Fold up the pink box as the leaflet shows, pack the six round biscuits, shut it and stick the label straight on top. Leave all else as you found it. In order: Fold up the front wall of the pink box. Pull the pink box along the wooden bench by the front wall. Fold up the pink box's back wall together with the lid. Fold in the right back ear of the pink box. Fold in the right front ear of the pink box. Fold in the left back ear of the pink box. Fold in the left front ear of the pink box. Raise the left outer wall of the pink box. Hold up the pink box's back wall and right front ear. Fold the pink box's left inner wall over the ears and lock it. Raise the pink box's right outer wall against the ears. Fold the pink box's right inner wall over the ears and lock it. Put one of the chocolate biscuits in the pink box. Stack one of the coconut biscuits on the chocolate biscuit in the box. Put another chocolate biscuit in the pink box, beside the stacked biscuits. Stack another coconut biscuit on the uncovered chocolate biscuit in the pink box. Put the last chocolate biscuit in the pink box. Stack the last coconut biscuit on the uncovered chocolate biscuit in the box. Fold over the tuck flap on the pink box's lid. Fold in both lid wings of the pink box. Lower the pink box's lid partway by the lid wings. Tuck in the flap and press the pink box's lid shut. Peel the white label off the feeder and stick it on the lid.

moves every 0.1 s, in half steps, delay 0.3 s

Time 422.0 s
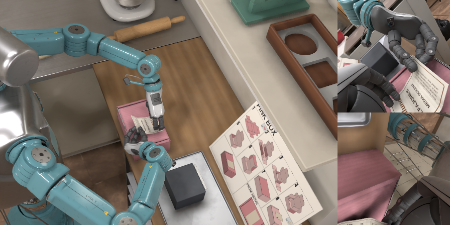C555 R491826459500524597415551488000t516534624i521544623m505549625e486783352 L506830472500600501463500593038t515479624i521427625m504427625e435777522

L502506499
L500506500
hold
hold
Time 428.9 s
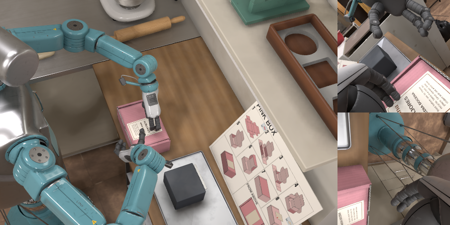C555 R489813442501534594428566477085t515497625i521597626m504596626e480771338 L501828470500600501463499593038t515480625i521427626m504427625e433776527

R526478460494496487500 L491512495
R528478459493496490500 L497510499
R528480459493496490500 L500510500
R526482460495496489500 L501510502
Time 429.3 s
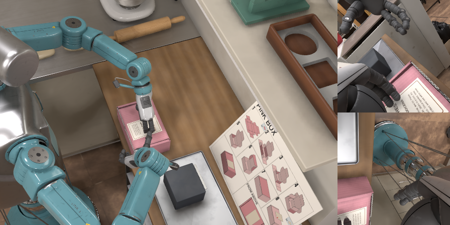C555 R494809434502539592435571472096t515487623i521607624m504607624e476767335 L497830468500600500463500593038t515480625i521427626m504427625e431777530

R528484459495498489500
R528484459495498489500 L500506500
R528484459493498490500
R527486462494498492500
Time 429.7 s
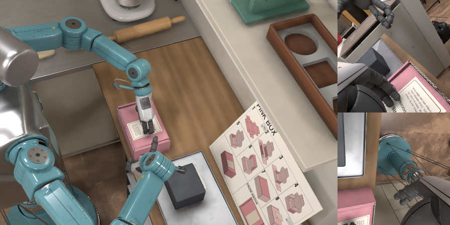C555 R501804424503542590443575467096t515487622i521607624m504607624e473765332 L497831468500600500463500593038t515480625i521427626m504427625e431778529

R519492474
hold
hold
Lm500499501
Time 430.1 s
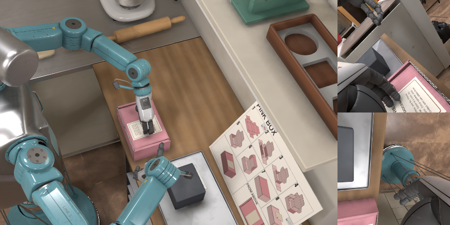C555 R505802418504545589447577464096t515487622i521607624m504607624e471763330 L497831468500600500463500593038t515480625i521427626m504427625e431778529

hold
Lt500499499
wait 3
L501500502t500501501m500498501
L500496500
L497490499
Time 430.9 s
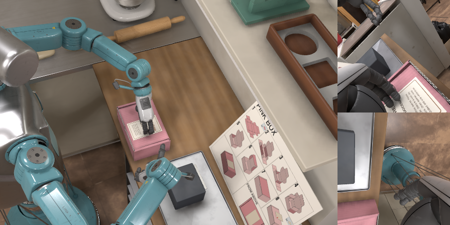C555 R505802418504545589447577464096t515487622i521607624m504607624e471763330 L497831468501600500463501593036t515479624i521427626m504428625e431778529

L492484497
L482484495m500500499
L474490490
L468500488m500501500
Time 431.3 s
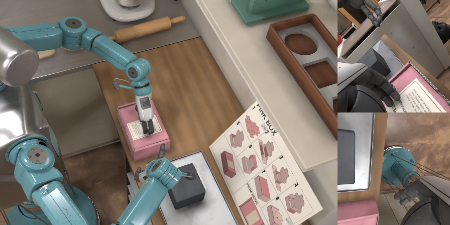C555 R505802418504545589447576464096t515487622i521607624m504607624e471763330 L496829468500600500463500593038t515480625i521427626m504426626e431777530

L468506488e490494517
L475510489
L484512494
R500500500 L492514497
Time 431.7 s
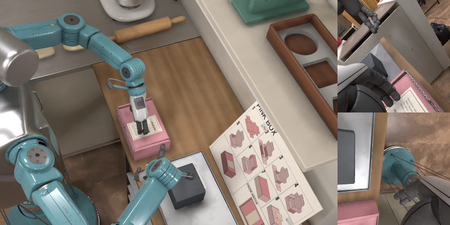C555 R505802418504545589447577464096t515487622i521607624m504607624e471763330 L491829466500600500463500593038t515480625i521427626m504427626e429776534

L497512499
L500510500
L500508500
L499508503
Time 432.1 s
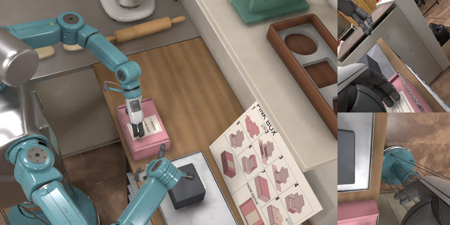C555 R505802418504545589447576464096t515487622i521607624m504607624e471763330 L488832465500600500463500593038t515480625i521427626m504427626e428777534

L499508503m500499500
hold
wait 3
Lt500500499
Lt500501499i500499500m500498500
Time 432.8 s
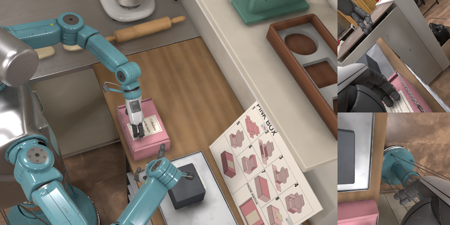C555 R505802418504545589447577464096t515487622i521607624m504607624e471763330 L488832465500600500463500593038t515479624i521427626m504427625e428777534

L498494501t500507500i500493500m500492500
L499476503t500515500i500486500m500484500
L502454505t500518501i500482500m500480500
L504440509t500518500i500482500m500483500
L507436516t500517500i500483500m500485500
L509440525t500515498i500488499m500487500
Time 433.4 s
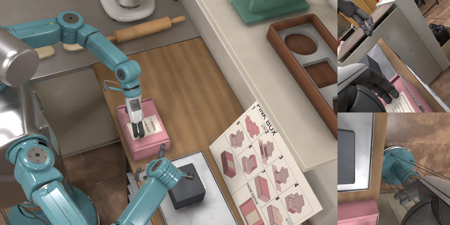C555 R505802418504545589447576464096t515487622i521607624m504607624e471763330 L488827465500600500463500593064t515492624i521415626m504413625e428775535

L515446533i500492498
L517450538i500496499
L521454543e499472507
L523458547
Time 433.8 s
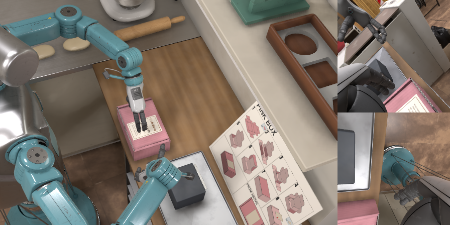C555 R505802418504545589447577464096t515487622i521607624m504607624e471763330 L490815470500600500463500593096t515511623i521397625m504395625e428769537

L524460549
L522462549
L524466550
L525470552
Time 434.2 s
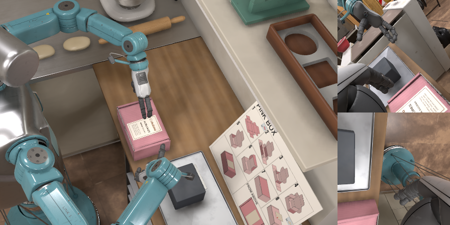C555 R505802418504545589447576464096t515487622i521607624m504607624e471763330 L495804481500600500463500593096t515512623i522394624m504394625e427765538

L526472554
L525474552
L518482536
hold
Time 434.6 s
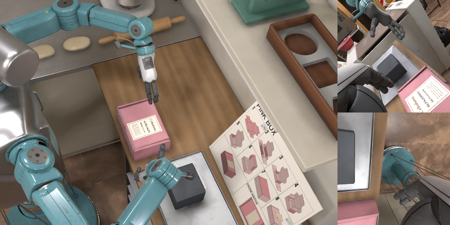C555 R505802418504545589447576464096t515487622i521607624m504607624e471763330 L500798492500600500463500593096t515512623i522394624m504394625e428762538

hold
hold
hold
hold
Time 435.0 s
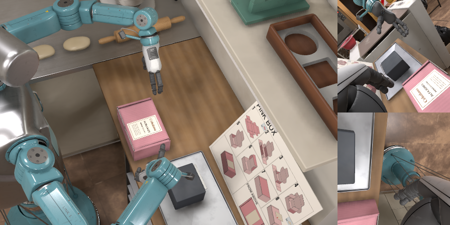C555 R505802418504545589447576464096t515487622i521607624m504607624e471763330 L502796495500600500463500593096t515512623i522394624m504394625e429760536

hold
hold
hold
hold
